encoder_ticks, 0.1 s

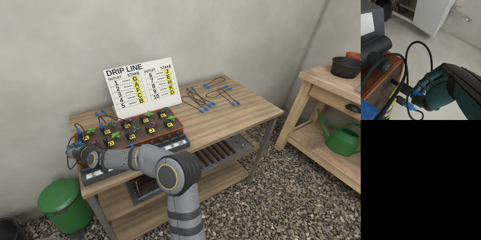R joints -156 -37 -124 99 13 -16 -118, 637 218 969, 92 -13 -36, 14 99 1, 7, tips 10 29 104, 17 48 105, 3 49 106. Torso joints 446. Base. Camera -25 65 1544, 71 -32 -63, -41 -91 0
278,1633,634,3179,2191,1871,701,7,10,29,104,17,48,105,3,49,106,446,0,0,2048

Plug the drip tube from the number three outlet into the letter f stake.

281,1638,636,3182,2193,1872,702,0,15,51,95,17,34,99,4,41,102,446,0,0,2048
